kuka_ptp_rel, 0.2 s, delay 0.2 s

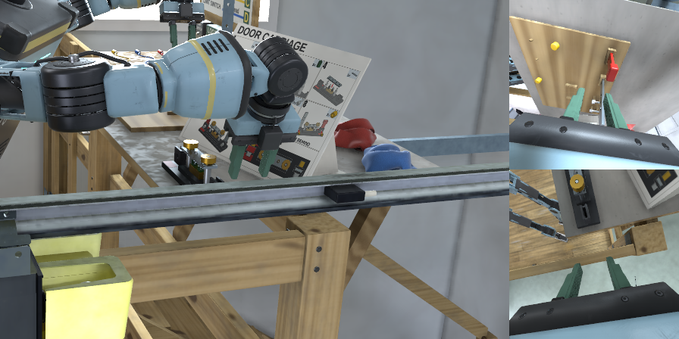R joints 124 32 -90 64 -63 95 -84, 594 -198 109, -18 33 -93, 88 48 0, 45. L joints 127 95 -77 74 104 -110 -79, 344 657 142, 14 -31 -94, 90 43 -1, 36. Torso joints 411. Base. Camera 674 -1553 555, -5 95 -31, 99 8 8

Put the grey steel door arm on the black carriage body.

R: PTP_REL {A1 0.00, A2 -0.12, A3 -0.01, A4 -0.11, A5 -0.01, A6 0.01, A7 0.01}
L: PTP_REL {A1 -2.20, A2 0.01, A3 -1.64, A4 3.71, A5 1.71, A6 4.51, A7 2.74}
